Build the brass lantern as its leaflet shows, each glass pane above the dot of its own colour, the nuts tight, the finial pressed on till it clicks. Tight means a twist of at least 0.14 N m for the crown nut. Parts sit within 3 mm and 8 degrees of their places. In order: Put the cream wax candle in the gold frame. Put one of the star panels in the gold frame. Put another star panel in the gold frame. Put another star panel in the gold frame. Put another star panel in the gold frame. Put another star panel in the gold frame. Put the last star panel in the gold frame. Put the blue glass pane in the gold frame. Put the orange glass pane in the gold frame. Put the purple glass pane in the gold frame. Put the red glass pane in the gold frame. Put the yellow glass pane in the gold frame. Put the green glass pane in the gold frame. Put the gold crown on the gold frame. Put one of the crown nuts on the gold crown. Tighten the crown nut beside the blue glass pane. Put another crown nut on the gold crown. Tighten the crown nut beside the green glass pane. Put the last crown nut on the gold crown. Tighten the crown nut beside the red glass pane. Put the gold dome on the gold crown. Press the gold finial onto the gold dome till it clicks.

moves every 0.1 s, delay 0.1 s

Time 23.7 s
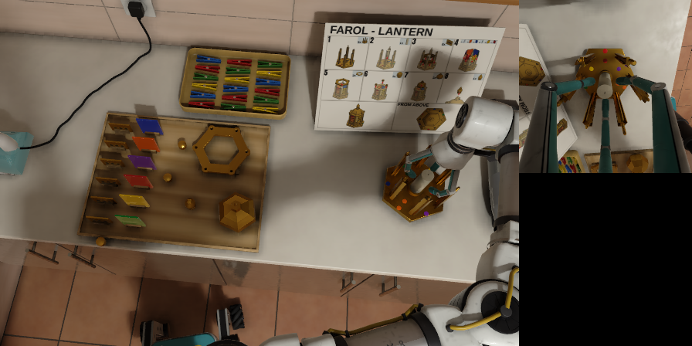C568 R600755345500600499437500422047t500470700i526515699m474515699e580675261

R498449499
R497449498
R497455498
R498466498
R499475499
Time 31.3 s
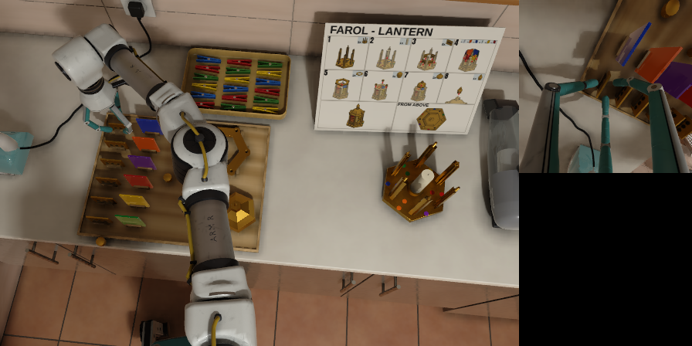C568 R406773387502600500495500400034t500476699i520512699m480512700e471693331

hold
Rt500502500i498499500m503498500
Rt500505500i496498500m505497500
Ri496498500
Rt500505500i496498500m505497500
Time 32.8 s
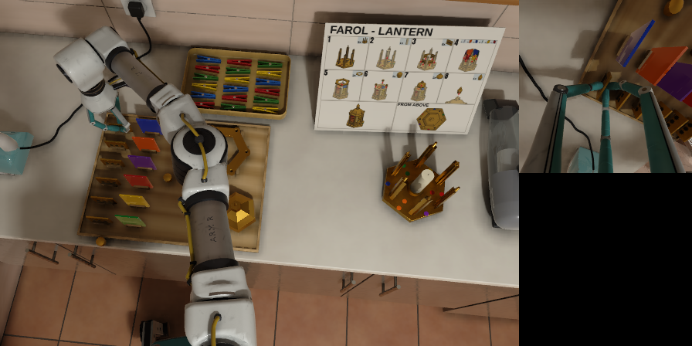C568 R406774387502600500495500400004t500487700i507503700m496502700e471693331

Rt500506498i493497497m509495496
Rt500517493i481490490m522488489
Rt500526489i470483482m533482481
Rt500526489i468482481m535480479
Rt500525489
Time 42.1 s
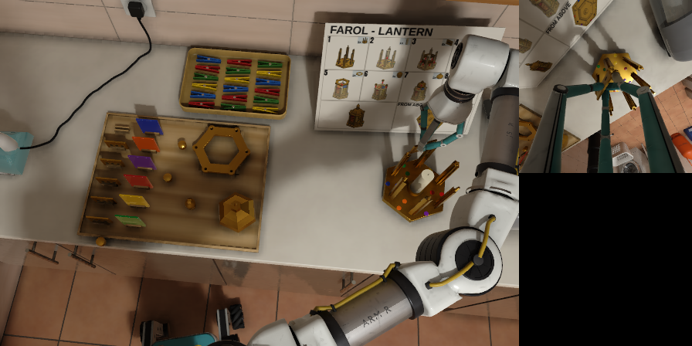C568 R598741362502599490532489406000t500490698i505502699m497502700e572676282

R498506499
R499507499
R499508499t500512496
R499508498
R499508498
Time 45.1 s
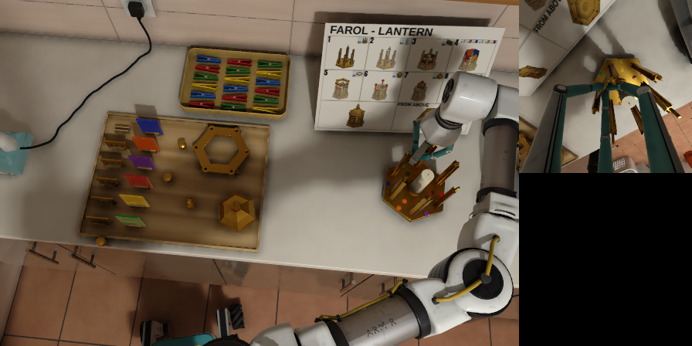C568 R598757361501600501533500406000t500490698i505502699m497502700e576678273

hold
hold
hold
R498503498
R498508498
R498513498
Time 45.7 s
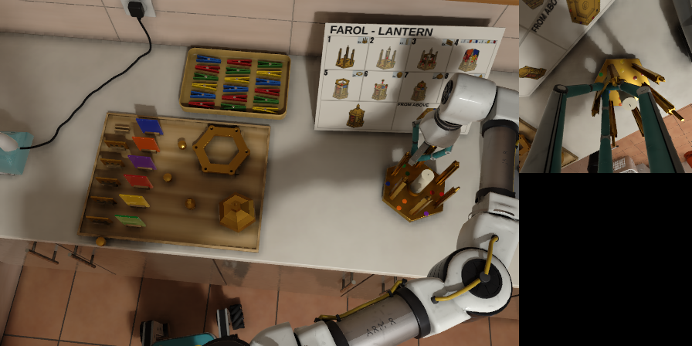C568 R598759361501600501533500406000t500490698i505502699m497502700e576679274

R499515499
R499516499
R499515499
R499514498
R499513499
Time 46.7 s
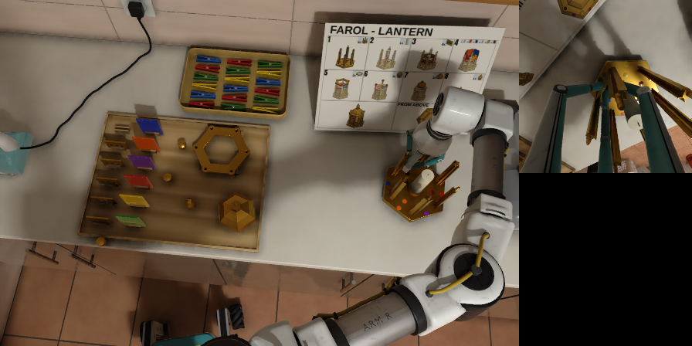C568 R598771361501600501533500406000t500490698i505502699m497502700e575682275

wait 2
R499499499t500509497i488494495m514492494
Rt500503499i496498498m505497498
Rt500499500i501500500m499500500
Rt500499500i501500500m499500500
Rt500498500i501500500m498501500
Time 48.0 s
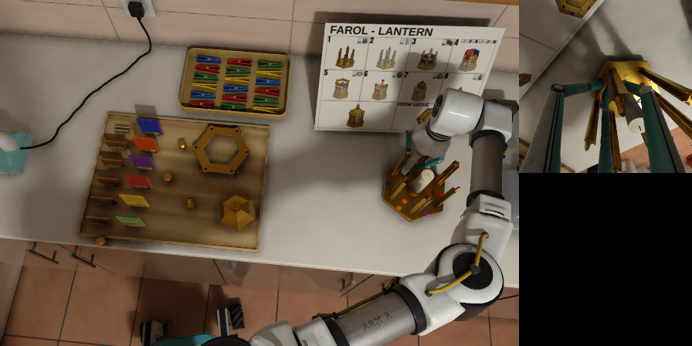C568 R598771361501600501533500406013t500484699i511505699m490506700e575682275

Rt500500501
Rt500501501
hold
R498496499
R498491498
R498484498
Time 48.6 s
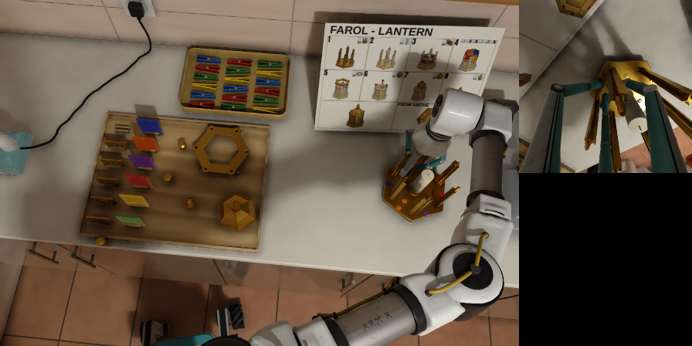C568 R598771361501600501533500406020t500484700i514508699m485508699e575682275

R499473498
R499464498t500499500
R499455498
R498450498
R499447498
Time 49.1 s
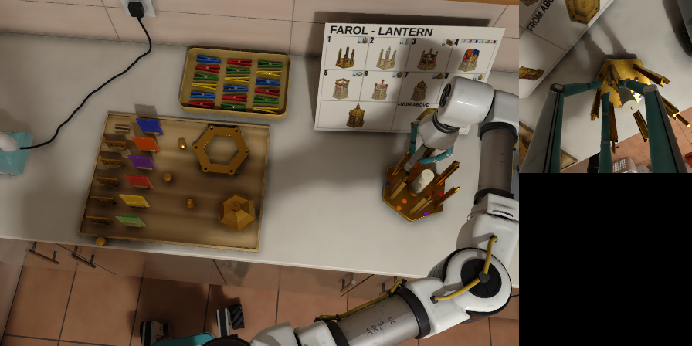C568 R598757361501600501533501406021t500483700i514508699m485509699e576678273

R498448499
R498450499
R498455499
R498464499
R498474499
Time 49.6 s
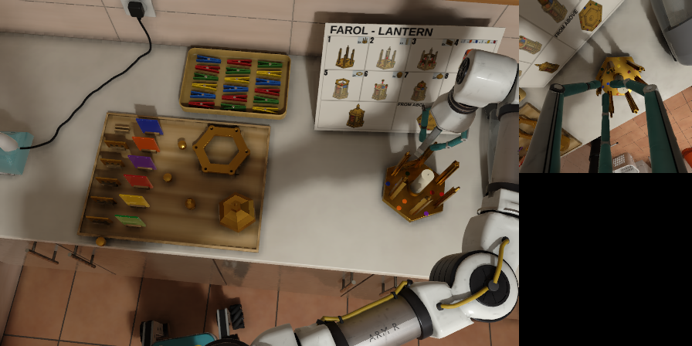C568 R598737361501600501533501406021t500483700i514508699m485509699e576675273

R499485498
hold
hold
hold
R492498499i501501500m499500500
R485498500500501500500
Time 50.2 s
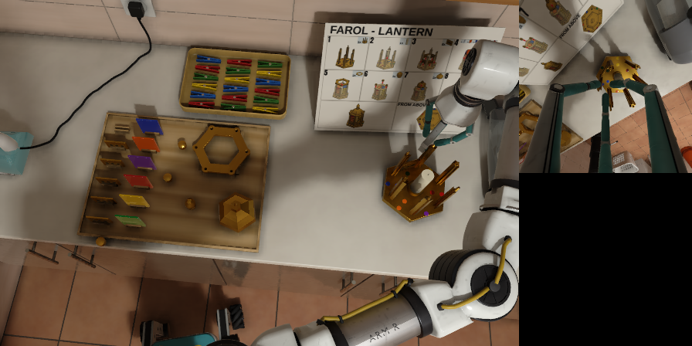C568 R598734361501600501533500406021t500483700i514508699m485509699e576675274

R475497501
R465496502500502500500t500499500i501501500m499501500
R453495503500502500500
R444494504500503500500t500498500
R437493505500503500500i501500500
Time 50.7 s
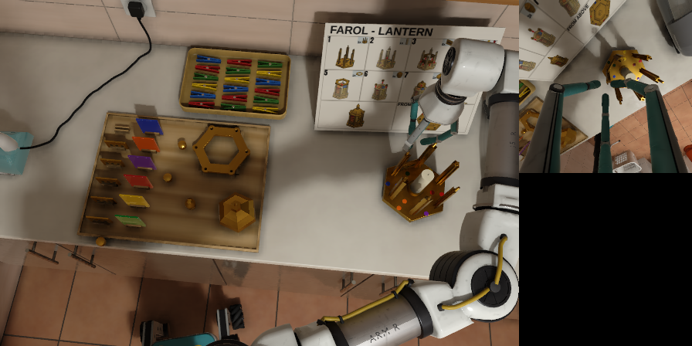C568 R586733362502600501531500405024t500482700i516509699m484509699e576675274

R433493505500503500500m499500500
R431495505500504500500
R431497505500504501500
R431499505500504501500
R431501505499504501500t500499500i501501500m499501500
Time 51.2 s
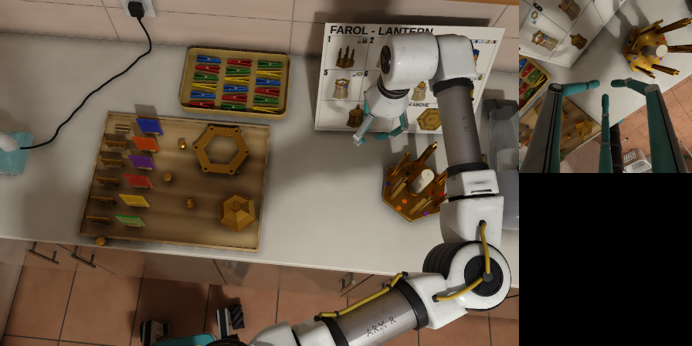C568 R558731364502600501526500403026t500481700i517509699m483509699e573677280

R431502505499504501500
R431502506500504500500e485505528
R432503506500504500500e483504529
R432503507500504500500t500499500i501500500
R432503506500505501500
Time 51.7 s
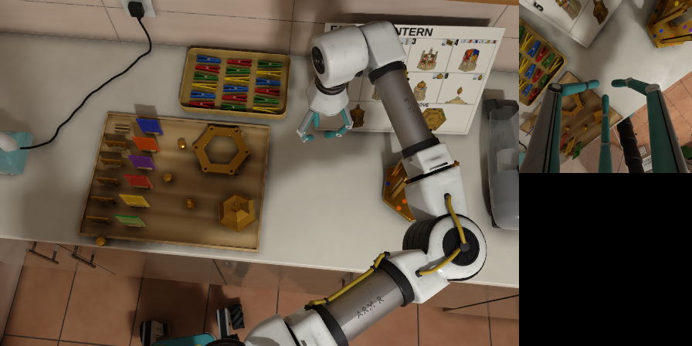C568 R529733366502600500520500402028t500480700i518510699m482510699e566679292

R431503506500505501500
R432503505500505501500
R431503505500504500500t500499500i501501500m499501500
R432504505500504500500
R431504505500504500500
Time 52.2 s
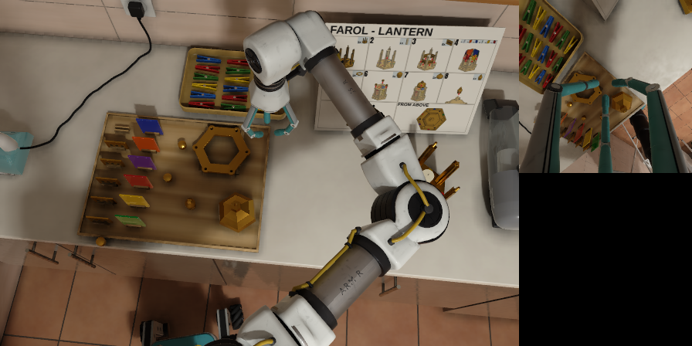C568 R504735368502600500514500401029t500479700i518510699m482510700e557682304

R431504505500504500500
R431503505501504500500m499500500
R432502505501505500500
R432502505501505500500t500499500
R432503505500505501500
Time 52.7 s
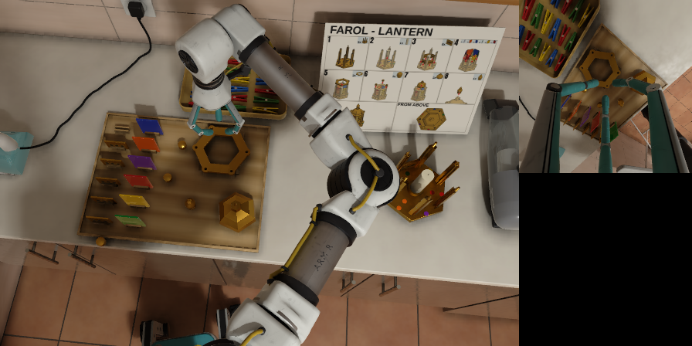C568 R472737370502600500507500400032t500478700i519511700m480511700e535685321

R432504505500504501500
R433504505500504500500
R433505505501504500500i501501500m499501500
R433508505501504500500
R433512505501504500500
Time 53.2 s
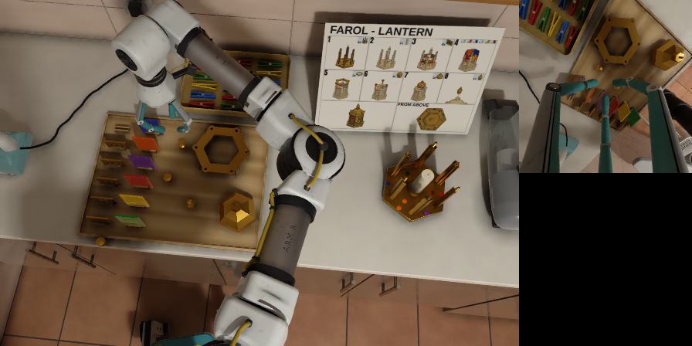C568 R444739371502600499501499400033t500477700i520511700m480512700e512686330

R434516505
R436520505501502501500
R440521505501502501500
R444522504501502501500
R454522503
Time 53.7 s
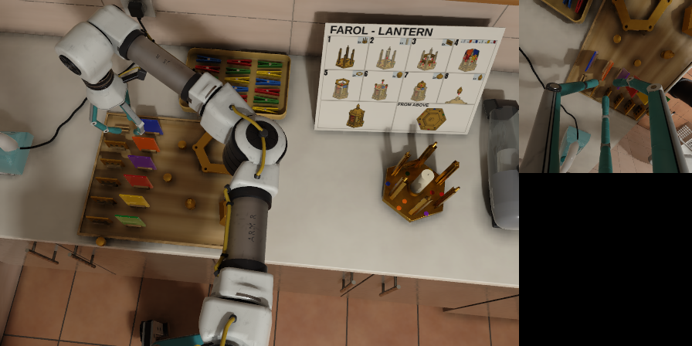C568 R417747373502600499497499400034t500477700i520512700m479512700e489688333

R464523502501501500500
R478520501
R488517500
R496510499
hold
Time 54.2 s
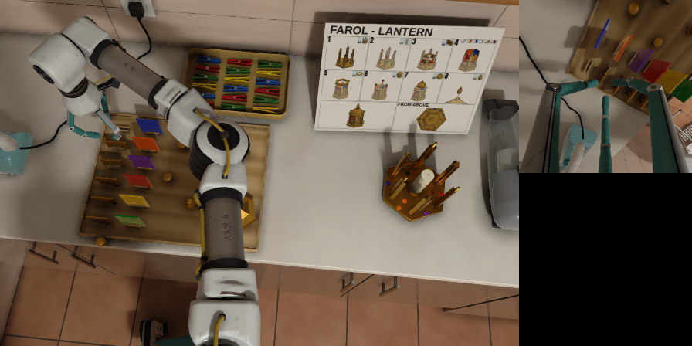C568 R405755374502600500496500400034t500477700i520512700m479512700e479691333

hold
hold
R499503499
R499509499m501499500
R499517499
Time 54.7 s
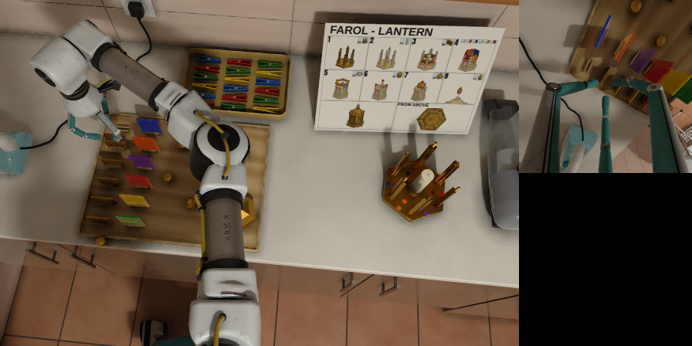C568 R405757374502600500496500400034t500477700i520512700m479512700e480692332

R499522498t500501500i499499500
R499525498m501500500
R499525499t500502500i498499500m502499500
R499524499t500505498i495497498m506497498
R499523499t500501500i499500500m501500500
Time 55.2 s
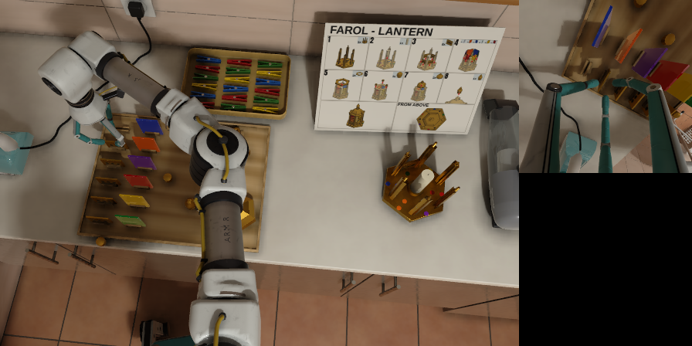C568 R405766374502600500496500400031t500478700i519511700m481511700e479696332

R499518499i500500501m499500500
R499514499i501501501m498501501
R499508499
hold
hold
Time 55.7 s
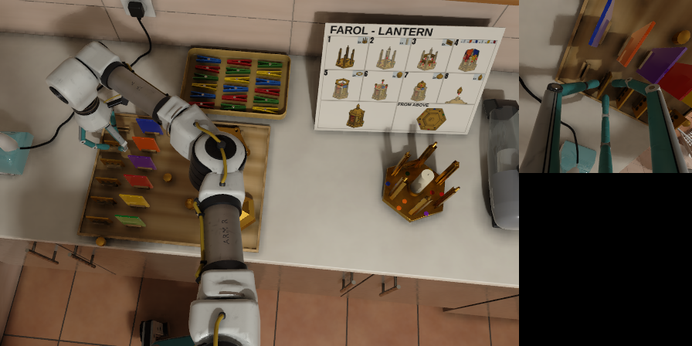C568 R405774374502600500496500400028t500479700i517510700m482510699e478699331

Rt500504500i498498500m502499500
Rt500506500i496497500m504498500
Rt500506500i496497500m504498500
Rt500506500i496498500m504498500
Rt500506500i496498500m504497500
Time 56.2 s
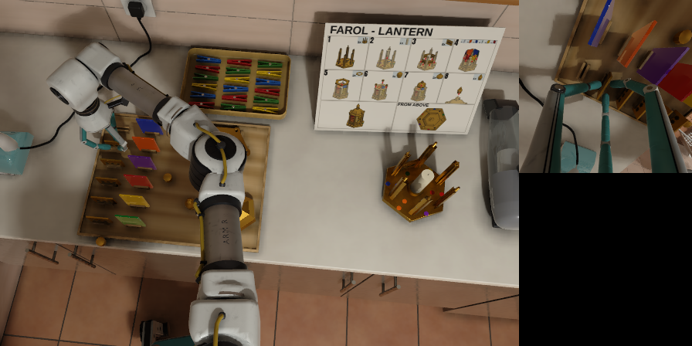C568 R405774374502600500496500400018t500485700i514508700m486508699e478699331

Rt500506500i496498500m504497500
Rt500506500i496498500m504497500
Rt500501500i496497500m504498500
R499499498i495497500m501500500
Ri495497500
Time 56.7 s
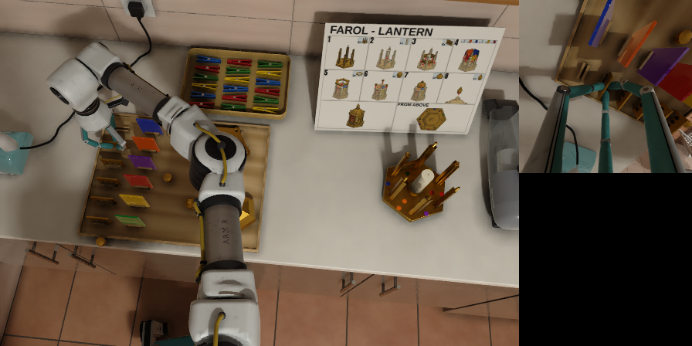C568 R405774375502600500496500400007t500491700i508505700m491505700e478699331

Rt500501499i495496500m499500500
Rt500506498i495496497m505497498
Rt500512496i490493494m512493495
Rt500516494i484490491m518490492
Rt500516494i484489492m515490493
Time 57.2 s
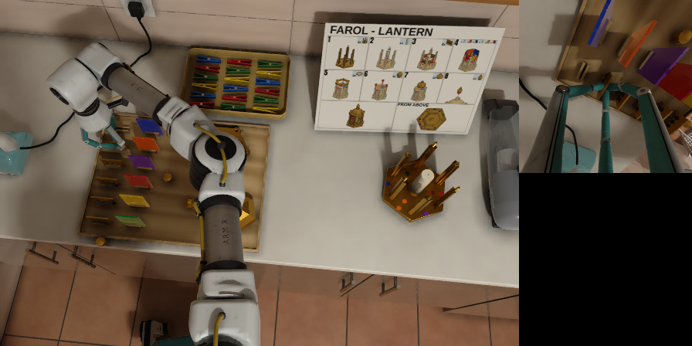C568 R405774374502600500496500400002t500491700i504504699m494504699e478699331

Rt500515494i485489492m515490493
hold
R499496498
R500491498
R500485498
R500481499
R499477499
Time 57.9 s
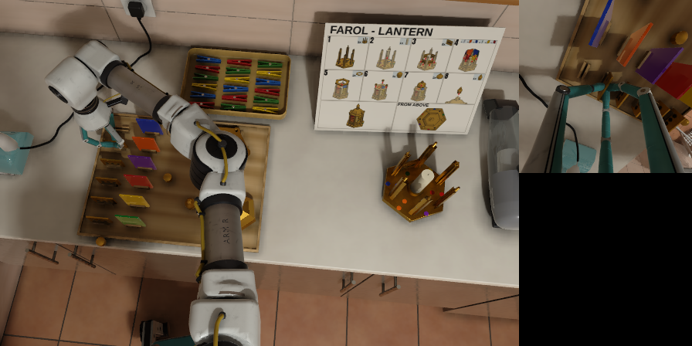C568 R405770374502600500496500400000t500492699i504504699m495504698e479698331

R499472499
R499463498
R500453498
R502445498
R506440497500498500500
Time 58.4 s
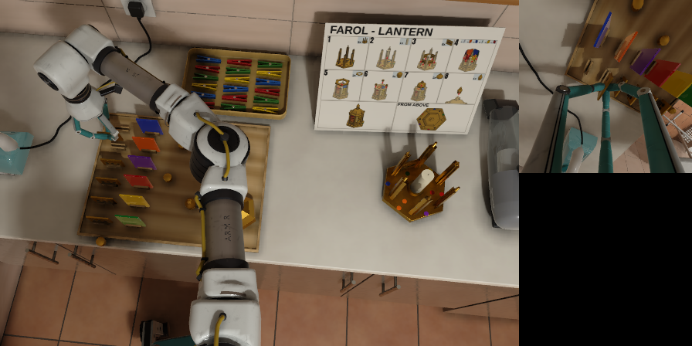C568 R405755374501600500496500400000t500492699i504504699m495504698e480690333

R519448495500495500500
R538463492499490500500
R555479490499486499500
R564488489499484499500
R566491488500483500500
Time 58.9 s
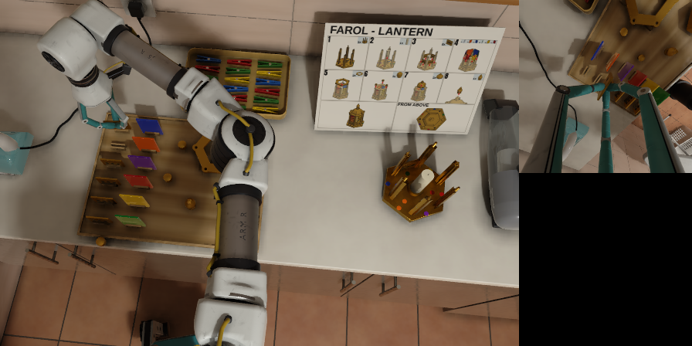C568 R422740373502600500510500400000t500492699i504504699m495504698e496685333

R565491488500483500500
R565491487499483500500
R565492488499483499500
R565492488499483499500
R564492488499483499500
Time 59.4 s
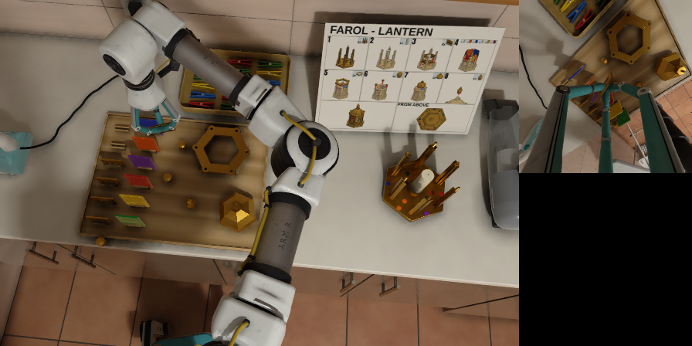C568 R450737370501600501534500406000t500492699i504504699m495504698e522684327

R565492487499483499500
R565492487499483500500
R566492488500483500500
R566490488500483500500
R566490487500483499500i486490493
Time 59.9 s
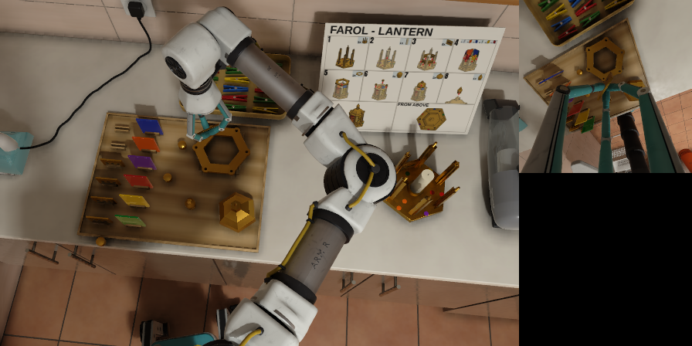C568 R478734367501600501556500417000t500492699i504504699m495504698e544682315

R566490487500483499500
R565491488500483499500
R565491488499483500500
R565492488499483500500
R566492488499483500500
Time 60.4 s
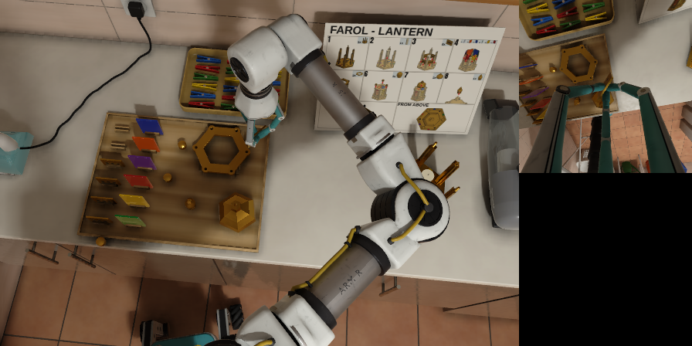C568 R503731364501600501573500432000t500493699i504504699m495504698e558680302

R566492488500483499500
R565492488500483499500
R565491488500483499500
R565491488500483500500
R565491488500484499500
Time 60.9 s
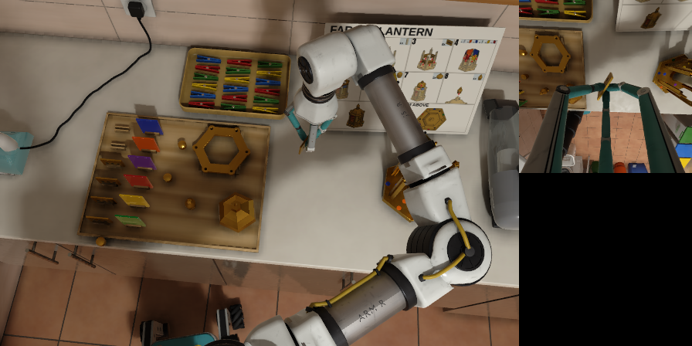C568 R531729362501600501588500452000t500493699i504504699m495504698e570677286

R565493488500485498500
R565495488499488497500
R565498488498490496500
R565499488498491495500
R565500488498491495500
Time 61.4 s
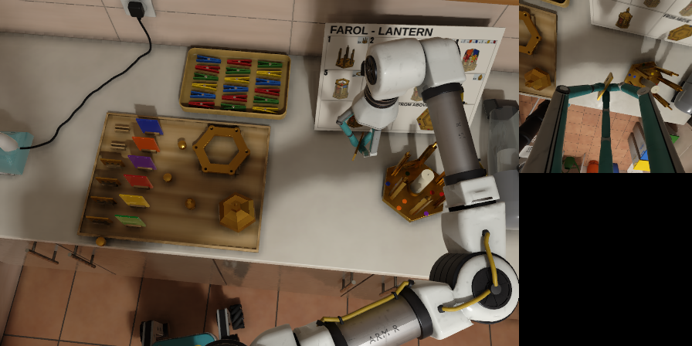C568 R562727358504600500596496471000t500493699i504504699m495504698e577674272

R562499489498492495500
R557499489498493495500
R547502491498494496500
R535508493498495497500
R521515495499497498500
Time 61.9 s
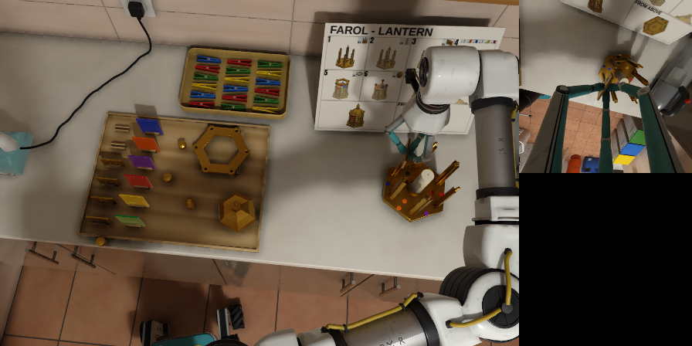C568 R585728355509600497598490481000t500493699i504504699m495504698e579673267

R510522497
R503523498
R500520499
R499513499
R498507499
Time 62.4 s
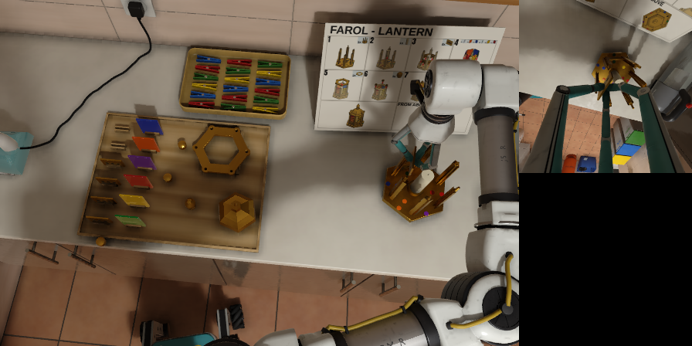C568 R588737355511599497598489482000t500493699i504504699m495504698e579674266

hold
hold
hold
R499498498501499502500
R499499498502498503500
R499499498503498505500
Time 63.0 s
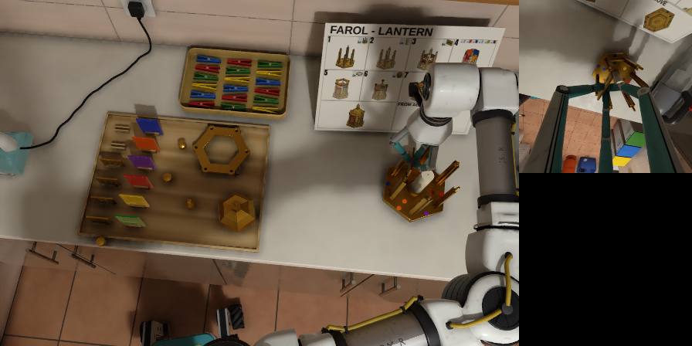C568 R588738355509600498598491483000t500493699i504504699m495504698e579673265

R499499498503498505500
R499499498503499505500
R499500498502499505500
hold
R499501498501499502500
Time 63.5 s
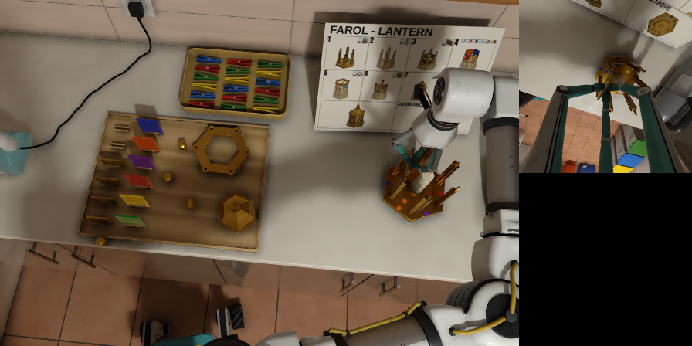C568 R587739355502600501599498484000t500493699i504504699m495504698e580673262

R499502498
R498503498
R498503498
R498503499
R499503499
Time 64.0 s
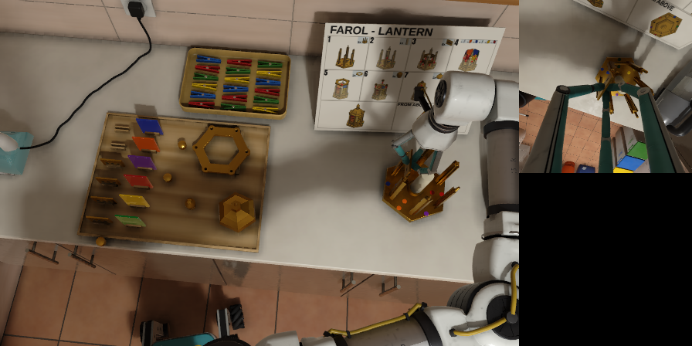C568 R587740355501600502599499485000t500493699i504504699m495504698e580673262

R499504499
R499505499
R499506499
R499506499
R499506498
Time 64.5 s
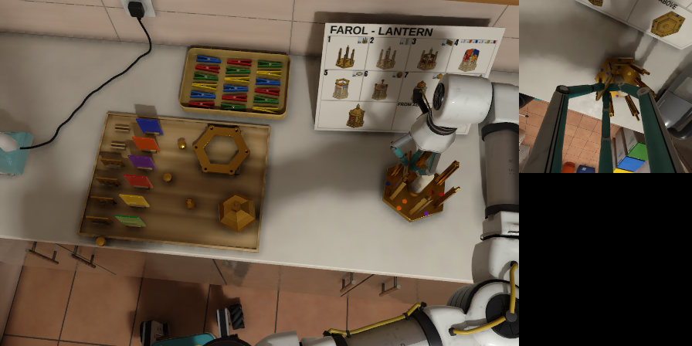C568 R587743355501600502599499485000t500493699i504504699m495504698e580673262

R499506498
R499505498
hold
hold
hold
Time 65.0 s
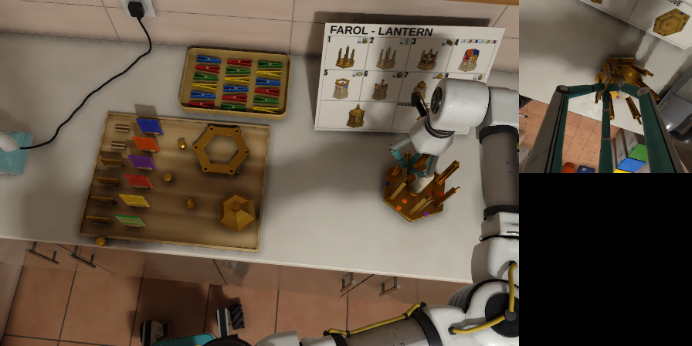C568 R587746355501600502599499485000t500493699i504504699m495504698e580673262

hold
R498500499
R498502499
R499505499500500501500
R499506498
R499508498500500502500
R499509498
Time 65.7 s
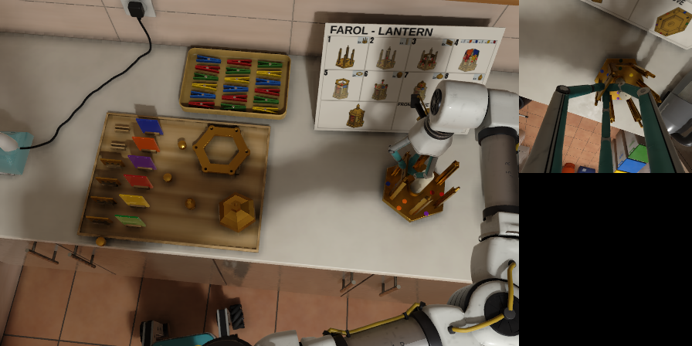C568 R587748355500600502599500485000t500493699i504504699m495504698e580673262

R500511498501500502500
R500512499501500502500
R500513499501500503500
R500513499
R499514498
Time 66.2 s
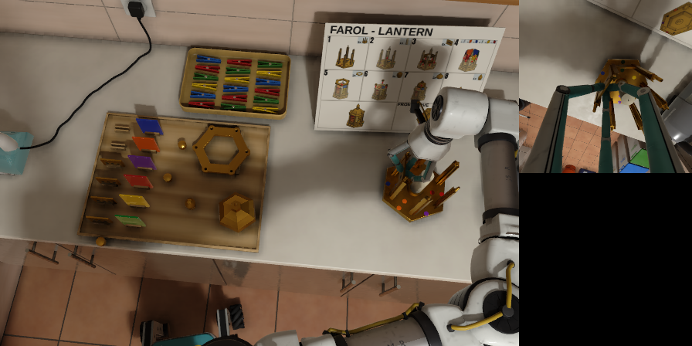C568 R588753355497600502599503485000t500493699i504504699m495504698e580674262

R499514498
R499515498
R499515499
R499515499t501515494i485489492
R498514499t501515494
